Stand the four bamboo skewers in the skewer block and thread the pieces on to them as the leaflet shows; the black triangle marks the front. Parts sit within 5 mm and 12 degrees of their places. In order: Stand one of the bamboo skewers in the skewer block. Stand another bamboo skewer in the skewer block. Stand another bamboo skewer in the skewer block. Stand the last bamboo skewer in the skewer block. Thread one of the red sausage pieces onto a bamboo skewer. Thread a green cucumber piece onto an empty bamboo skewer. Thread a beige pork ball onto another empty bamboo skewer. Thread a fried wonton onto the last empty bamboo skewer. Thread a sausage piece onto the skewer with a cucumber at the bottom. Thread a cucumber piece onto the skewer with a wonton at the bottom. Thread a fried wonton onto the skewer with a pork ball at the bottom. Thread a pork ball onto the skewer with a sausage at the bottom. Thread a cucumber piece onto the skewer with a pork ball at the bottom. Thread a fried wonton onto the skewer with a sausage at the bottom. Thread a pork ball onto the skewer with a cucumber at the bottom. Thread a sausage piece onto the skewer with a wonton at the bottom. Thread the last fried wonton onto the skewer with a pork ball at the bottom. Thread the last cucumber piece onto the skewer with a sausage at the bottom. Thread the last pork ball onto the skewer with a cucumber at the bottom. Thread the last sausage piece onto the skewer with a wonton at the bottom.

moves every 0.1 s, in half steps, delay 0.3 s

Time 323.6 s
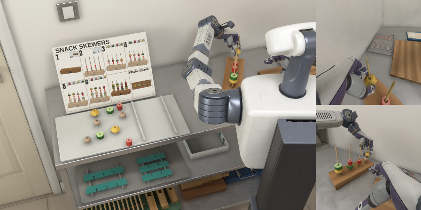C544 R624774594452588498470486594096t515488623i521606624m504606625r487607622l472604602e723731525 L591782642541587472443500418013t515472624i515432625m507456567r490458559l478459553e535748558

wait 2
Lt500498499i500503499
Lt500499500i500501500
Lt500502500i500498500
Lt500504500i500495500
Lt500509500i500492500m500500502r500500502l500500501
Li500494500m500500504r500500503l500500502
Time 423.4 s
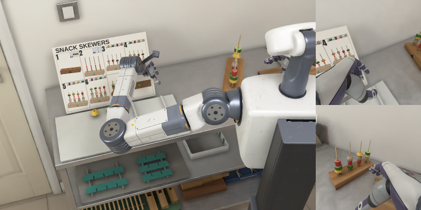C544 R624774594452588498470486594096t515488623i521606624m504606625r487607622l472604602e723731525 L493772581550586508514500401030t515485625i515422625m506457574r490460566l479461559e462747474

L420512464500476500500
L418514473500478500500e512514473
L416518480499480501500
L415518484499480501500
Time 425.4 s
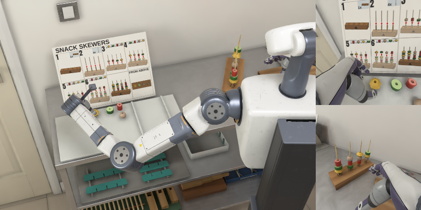C544 R624774594452588498470486594096t515488623i521606624m504606625r487607622l472604602e723731525 L422797559539587531561500421030t515485625i515422625m506457574r490460566l479461559e471762463

hold
L500502500
L501506501
L506510503
L507514504
L507518504
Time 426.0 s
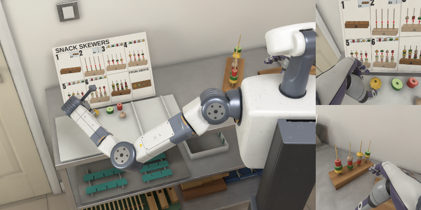C544 R624774594452588498470486594096t515488623i521606624m504606625r487607622l472604602e723731525 L422798559539587531561500421030t515485625i515422625m506457574r490460566l479461559e471762463

L507520504
L509520506
L509518506
L506512506
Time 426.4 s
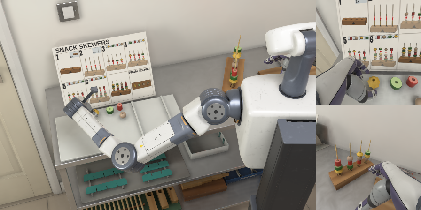C544 R624774594452588498470486594096t515488623i521606624m504606625r487607622l472604602e723731525 L423801560539587531561500421030t515485625i515422625m506457574r490460566l479461559e472763463

L504508504
hold
hold
hold
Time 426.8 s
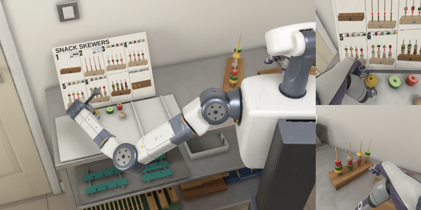C544 R624774594452588498470486594096t515488623i521606624m504606625r487607622l472604602e723731525 L425805561539587531561500421030t515485625i515422625m506457574r490460566l479461559e473765464

Lt501494500i500505500
hold
Lt500494500i500505500
Lt500495500i500505500
Lt500495500i500505500
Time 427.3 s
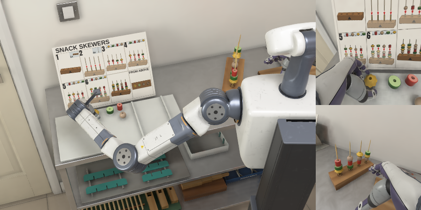C544 R624774594452588498470486594096t515488623i521606624m504606625r487607622l472604602e723731525 L425805561539587531561500421027t515482625i515424625m506457574r490460566l479461559e473765464

Lt500495500i500505500
Lt500495500i500505500
Lt500495500i500505500
Lt500498499i500502499
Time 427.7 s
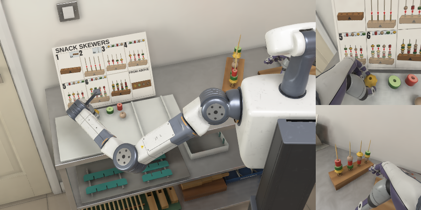C544 R624774594452588498470486594096t515488623i521606624m504606625r487607622l472604602e723731525 L425805561539587531561500421017t515476625i516430626m506457574r490460566l479461559e473765464

Lt500494498i500506498m500500498r500500498l500500499
Lm500500497r500500497l500500497
Lm500500497
Lm500500497r500500497
Lm500500497r500500497l500500498
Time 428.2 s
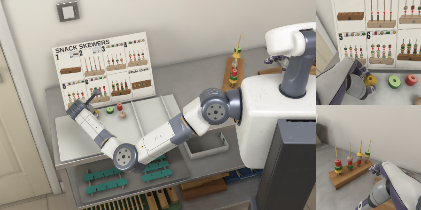C544 R624774594452588498470486594096t515488623i521606624m504606625r487607622l472604602e723731525 L425805561539587531561500421013t515473624i515433625m506457573r490460565l479461559e473765464

Lm500500497l500500498
L500494500
L500484500m500500498r500499498l500499498
L500472500e491484492
L503462500
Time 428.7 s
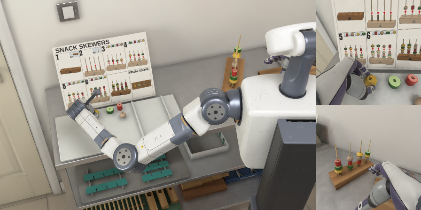C544 R624774594452588498470486594096t515488623i521606624m504606625r487607622l472604602e723731525 L425805561539587531561500421013t515473624i515433625m506456569r490460561l479460555e473765464

L509454503
L520452508
L540452516500502500500
L567454526500506500500
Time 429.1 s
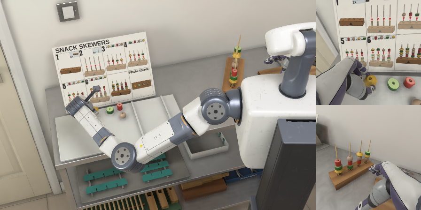C544 R624774594452588498470486594096t515488623i521606624m504606625r487607622l472604602e723731525 L425798561539587531562500421013t515473624i515433625m506456567r490459559l478459553e471762462

L584458531499508499500
L591464533499508499500
L590472531500508500500e496494499
L587480529500510500500
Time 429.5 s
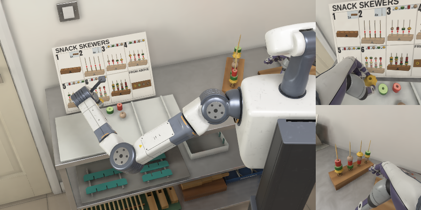C544 R624774594452588498470486594096t515488623i521606624m504606625r487607622l472604602e723731525 L434789564540587530560500420013t515473624i515433625m506456567r490459559l478459553e471761460

L585484527501510499500
L582488527501510499500
L584490529500512500500
L587492529500514500500
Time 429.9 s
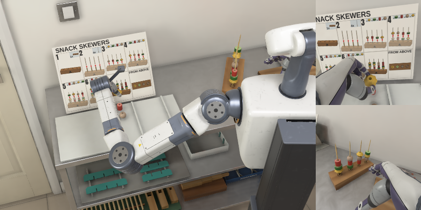C544 R624774594452588498470486594096t515488623i521606624m504606625r487607622l472604602e723731525 L453783571541587527555500416013t515473624i515433625m506456567r490459559l478459553e470760460

L587494531501514499500e488486524
L587496531501514499500
L585494530500514500500
L584492529500514500500
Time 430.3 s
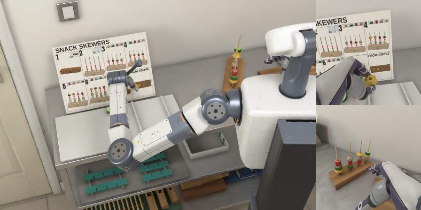C544 R624774594452588498470486594096t515488623i521606624m504606625r487607622l472604602e723731525 L472780577543587523547500412013t515473624i515433625m506456567r490459559l478459553e469759463

L584490529500516500500
L582488530500516500500
L582486533501518499500
L577486533500518497500
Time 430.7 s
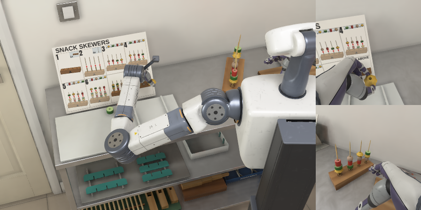C544 R624774594452588498470486594096t515488623i521606624m504606625r487607622l472604602e723731525 L491779584546587519538500407013t515473624i515433625m506456567r490459559l478459553e466755471

L573482537500520500500
L568480544500520500500
L566478550501520499500
L566474556501524499500
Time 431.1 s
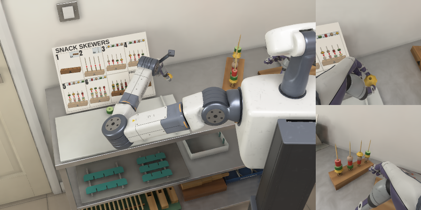C544 R624774594452588498470486594096t515488623i521606624m504606625r487607622l472604602e723731525 L509777590548587513525500403013t515473624i515433625m506456567r490459559l478459553e463749483

L566470561500526500500
L564470566500526500500
L563470564500526500500
L563466564501526499500
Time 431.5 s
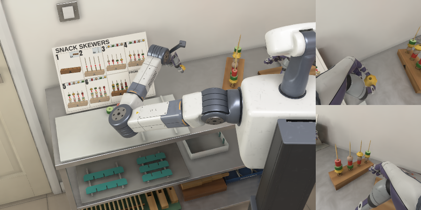C544 R624774594452588498470486594096t515488623i521606624m504606625r487607622l472604602e723731525 L523772600549587505509500400013t515473624i515433625m506456567r490459559l478459553e468755501

L562464566503526500500
L562466566501526501500t499495499i501506499m500499499r500499500
L562468563500526500500
L566470559500526500500
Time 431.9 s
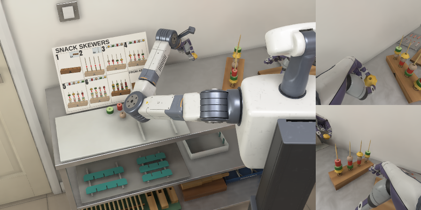C544 R624774594452588498470486594096t515488623i521606624m504606625r487607622l472604602e723731525 L537765614550587494489500401013t515473624i515433625m506456567r490459559l478459553e481758523

L567472554500524500500
L569476553503522500500
L571478550503524500500
L578474548500526500500
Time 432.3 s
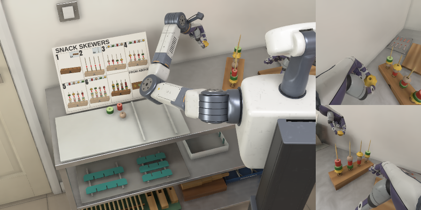C544 R624774594452588498470486594096t515488623i521606624m504606625r487607622l472604602e723731525 L551758628547587484469500405014t514473624i515433625m506456566r490458559l478459553e496752542

L580474547500524500500
L573478543501520501500
L563486530501514501500
L551494516501508501500
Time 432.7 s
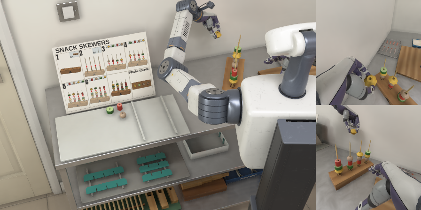C544 R624774594452588498470486594096t515488623i521606624m504606625r487607622l472604602e723731525 L567753638544587476451500413013t514473624i515433625m506455566r490458559l478459553e514741556

L540502505
L528504497
L518506496t502494499
L508504497
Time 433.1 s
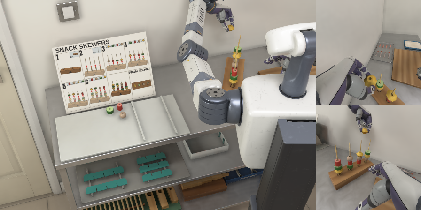C544 R624774594452588498470486594096t515488623i521606624m504606625r487607622l472604602e723731525 L582749645540587471441500419013t514473624i515433625m506455566r490458559l478459553e533728563

hold
hold
L506500497
L513500496
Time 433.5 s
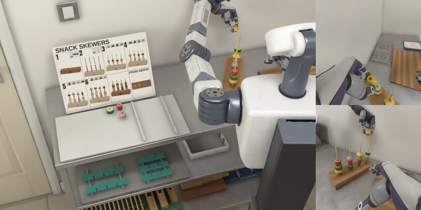C544 R624774594452588498470486594096t515488623i521606624m504606625r487607622l472604602e723731525 L585750644540587471441500419013t515473624i515433625m506455566r490458559l478459553e533730563

L520500494
L525498494
L524500495
L518502496
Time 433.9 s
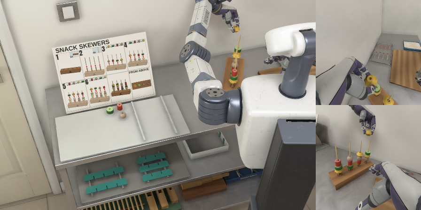C544 R624774594452588498470486594096t515488623i521606624m504606625r487607622l472604602e723731525 L586750644540587471442500419013t515473624i515433625m506455566r490458559l478459553e533731563

L513506496
L506510497
L501510499
L500510500
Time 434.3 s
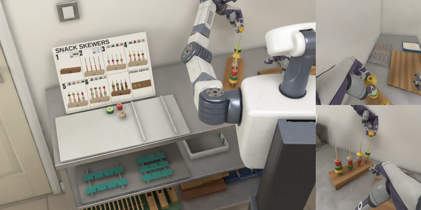C544 R624774594452588498470486594096t515488623i521606624m504606625r487607622l472604602e723731525 L592750642540587471441500419013t515473624i515433625m506455566r490458559l478459553e534732562

L499512501
L497514500
L499516499t500495499
L500516500
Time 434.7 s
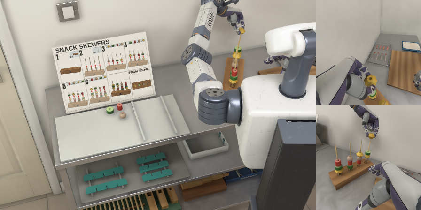C544 R624774594452588498470486594096t515488623i521606624m504606625r487607622l472604602e723731525 L592752642540587471441500419013t515473624i515433625m506455566r490458559l478459553e534733562

L501514501
L501512501
L500512500
L500512500
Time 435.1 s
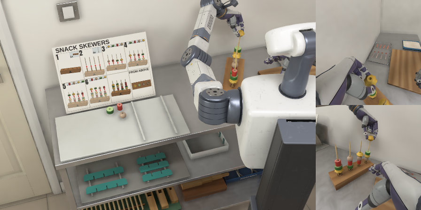C544 R624774594452588498470486594096t515488623i521606624m504606625r487607622l472604602e723731525 L592756642540587471442500419013t515473624i515433625m506455566r490458559l478459553e534735562

L500512500
L500512500
L500508500
hold
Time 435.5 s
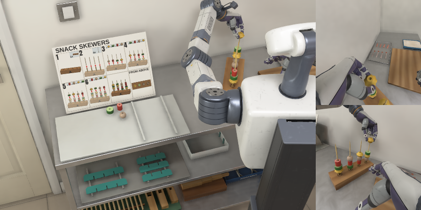C544 R624774594452588498470486594096t515488623i521606624m504606625r487607622l472604602e723731525 L592758642540587471441500419013t515473624i515433625m506455566r490458559l478459553e534736562

hold
L500504500
L500510500
L499520499
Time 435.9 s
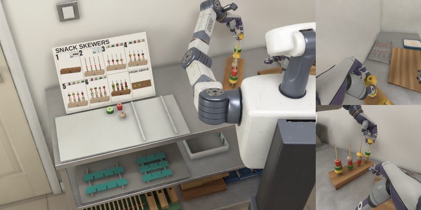C544 R624774594452588498470486594096t515488623i521606624m504606625r487607622l472604602e723731525 L592760642540587471442500419013t515473624i515433625m506455566r490458559l478459553e534737561

L497526500
L496532501
L497534500
L497532500
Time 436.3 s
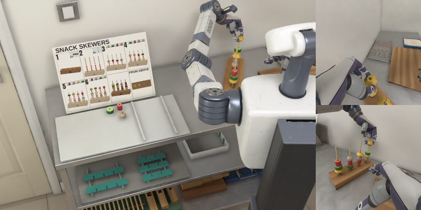C544 R624774594452588498470486594096t515488623i521606624m504606625r487607622l472604602e723731525 L592763642540587471441500419013t515473624i515433625m506456566r490458559l478459553e534739561

L499528501
L500522500
L500516500
hold
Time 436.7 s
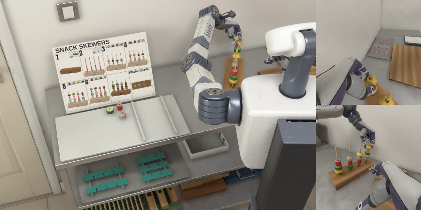C544 R624774594452588498470486594096t515488623i521606624m504606625r487607622l472604602e723731525 L591770642540587471441500419013t515473624i515433625m506455566r490458559l478459553e534742560

hold
hold
hold
Lt500496499i501504499
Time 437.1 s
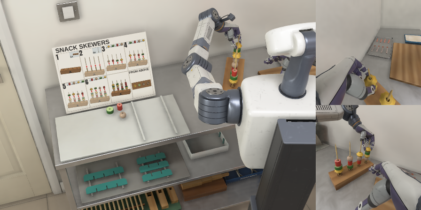C544 R624774594452588498470486594096t515488623i521606624m504606625r487607622l472604602e723731525 L591773642540587471441500419013t515473624i515433625m506456566r490458559l478459553e535743560

Lt500499500i500501500
Lt500501500i500499500
Lt500503500i500497500
Lt500505500i500495500
Lt500507500i500493500m500501504r500500502l500501502
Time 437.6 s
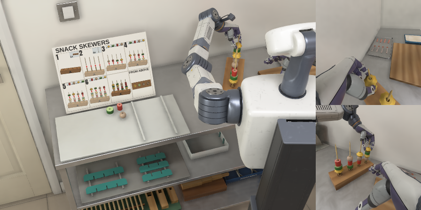C544 R624774594452588498470486594096t515488623i521606624m504606625r487607622l472604602e723731525 L591773642540587471441500419014t515473624i515432625m506455566r490458559l478459553e535743560

Li500495500m500501505r500500503l500501504
Li500498500m500500506r500500504
Lm500500504l501501504
L493500504m500500503r500500502l500500502
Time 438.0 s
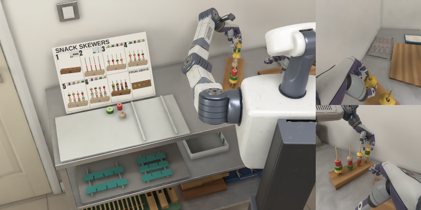C544 R624774594452588498470486594096t515488623i521606624m504606625r487607622l472604602e723731525 L591773642540587471442500419023t515479624i515426625m506456568r490459560l478460554e535743560

L487500510r500500502l500500502
L478496514m500500501l500500501
L471494516r500501501
L462490513r500501501
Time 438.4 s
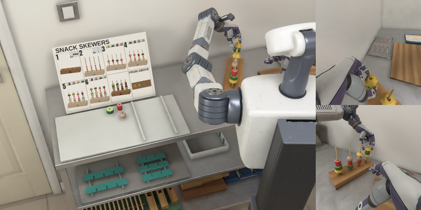C544 R624774594452588498470486594096t515488623i521606624m504606625r487607622l472604602e723731525 L590773644540587471442500419025t515481624i515425625m506457573r490459564l478461559e535741560

L459490508
L459486502
L463484498
L470486496
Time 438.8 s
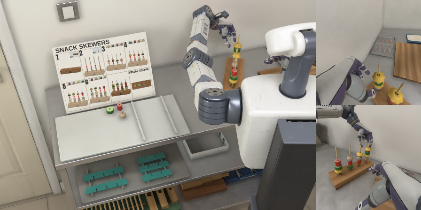C544 R624774594452588498470486594096t515488623i521606624m504606625r487607622l472604602e723731525 L583771646540587471441500419025t515481624i515425625m506457574r490459566l479461560e535737561

L482490496
L491496497
hold
hold
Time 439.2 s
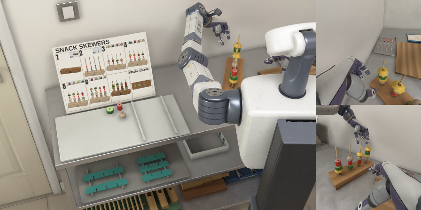C544 R624774594452588498470486594096t515488623i521606624m504606625r487607622l472604602e723731525 L576768646540587471442500419025t515481624i515425625m506457574r490460566l479461560e531737561

L494500497t500501500i500498500
L486498495500498500500
L474498492500496500500e465516491
L464496488500496500500
L453498482499494499500
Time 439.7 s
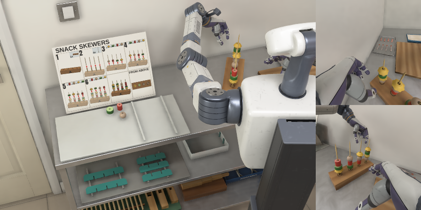C544 R624774594452588498470486594096t515488623i521606624m504606625r487607622l472604602e723731525 L575768645540587471441500419026t515481624i515425625m506457574r490460566l479461560e529737561

L445496477500492497500
L436498471500492500500
L429498467500490500500
L427498460499488499500
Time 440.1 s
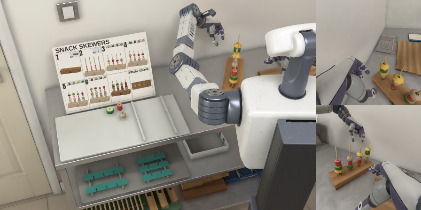C544 R624774594452588498470486594096t515488623i521606624m504606625r487607622l472604602e723732525 L568767643541587473444500417027t515482624i515423625m506456574r490460566l479461560e521742558

L430498449499488499500
L436498440500488500500
L438498431500488500500
L441496426499488499500
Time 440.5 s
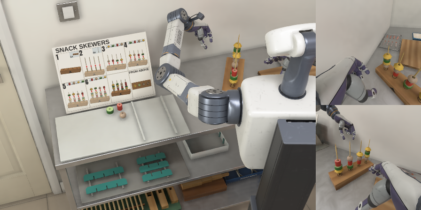C544 R624774594452588498470486594096t515488623i521606624m504606625r487607622l472604602e723732525 L553767635543587476451500413027t515482624i515423625m506456574r490460566l479461560e506749550

L441494420499488499500e424512418
L441496417499486499500
L438498417500486500500
L437502419497486500500
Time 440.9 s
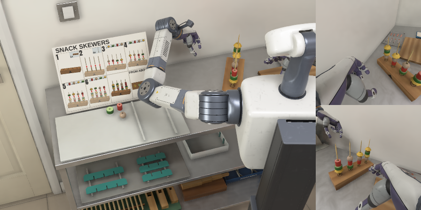C544 R624774594452588498470486594096t515488623i521606624m504606625r487607622l472604602e723732525 L540766621545587481460501408027t515482624i515423625m506456574r490460566l479461560e490756535

L437502424499484499500
L435504432499484499500
L434504439500484500500
L431502447500482500500
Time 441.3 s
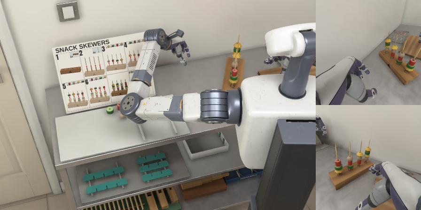C544 R624774594452588498470486594096t515488623i521606624m504606625r487607622l472604602e723732525 L526765603547587486470500404027t515482624i515423625m506456574r490460566l479461560e474756514

L430502454499480499500
L426502464497478500500e485482429
L420506470499474501500
L416512471500472500500
